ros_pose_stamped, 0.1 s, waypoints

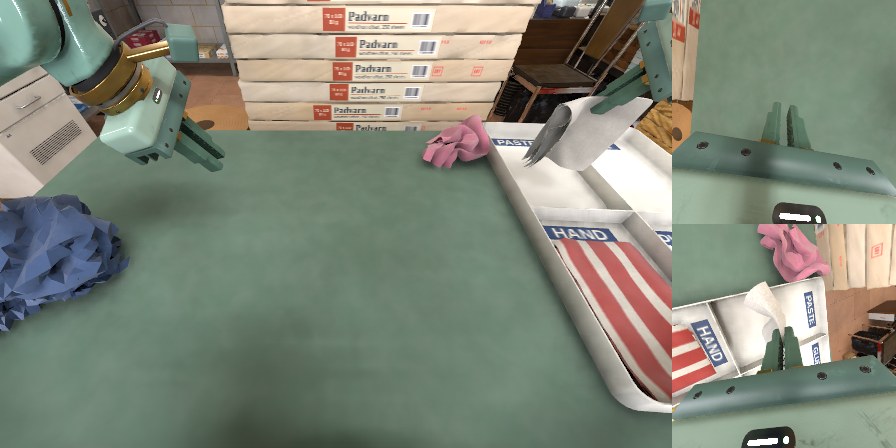R 661 -428 1012, 48 11 -87, 88 -5 48, 4. L 551 176 983, 32 -34 -88, -94 0 -34, 10. Base. Head 0 48. Camera 220 0 1209, 67 0 -74, 0 -100 0
right_pose: {position: {x: 0.6608, y: -0.4285, z: 1.0119}, orientation: {x: 0.691, y: 0.676, z: 0.217, w: 0.135}}
right_gripper: {position: 0.0042}
left_pose: {position: {x: 0.5515, y: 0.1758, z: 0.9828}, orientation: {x: -0.666, y: 0.706, z: -0.240, w: 0.001}}
left_gripper: {position: 0.0104}
base: {forward: 0.0000, left: 0.0000, turn_left: 0.000}
head: {pan: 0.001, tilt: 0.836}

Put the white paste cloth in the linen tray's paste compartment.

right_pose: {position: {x: 0.6952, y: -0.4489, z: 1.0081}, orientation: {x: 0.692, y: 0.676, z: 0.215, w: 0.134}}
right_gripper: {position: 0.0056}
left_pose: {position: {x: 0.5514, y: 0.1757, z: 0.9829}, orientation: {x: -0.667, y: 0.707, z: -0.237, w: -0.002}}
base: {forward: 0.0000, left: 0.0006, turn_left: 0.000}
head: {pan: -0.012, tilt: 0.835}
